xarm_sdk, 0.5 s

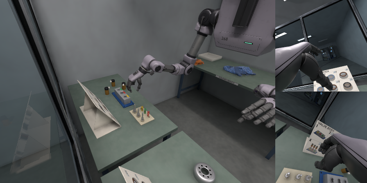R 524 -337 272, 6 2 -100, 96 -26 6, 34, tips 15 22 124, 23 71 125, 5 71 125, -11 40 67, -27 38 59. L 410 262 436, 78 -24 -58, -62 -22 -75, 96, tips 15 12 123, 26 -105 124, 5 -106 125, -16 -106 122, -40 -102 103. Base. Camera 929 374 786, -44 -72 -54, -85 52 0
right.set_servo_cartesian([523.7, -337.1, 272.1, 176.7, -1.9, 75.2])
right.set_gripper_position(302)
right.move_thumb(15.2, 22.1, 124.1)
right.move_index(22.7, 71.4, 125.2)
right.move_middle(5.0, 71.0, 125.3)
right.move_ring(-11.3, 40.1, 66.6)
right.move_little(-27.1, 37.6, 59.1)
left.set_servo_cartesian([409.9, 262.4, 436.2, -127.5, -18.7, -93.0])
left.set_gripper_position(850)
left.move_thumb(15.0, 12.0, 123.1)
left.move_index(25.9, -105.4, 124.4)
left.move_middle(5.0, -106.2, 125.3)
left.move_ring(-16.1, -106.3, 121.7)
left.move_little(-39.7, -102.0, 103.2)
base.move(0.0, 0.0, 0.0)

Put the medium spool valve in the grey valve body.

right.set_servo_cartesian([525.2, -336.9, 272.7, 176.5, -1.9, 75.2])
right.set_gripper_position(300)
right.move_thumb(15.2, 22.1, 124.5)
right.move_index(22.6, 71.3, 125.7)
right.move_middle(5.0, 70.4, 124.8)
right.move_ring(-11.3, 40.9, 66.0)
right.move_little(-26.9, 37.7, 59.4)
left.set_servo_cartesian([411.1, 262.7, 436.8, -127.4, -18.7, -93.0])
base.move(-30.9, -9.4, 0.0)
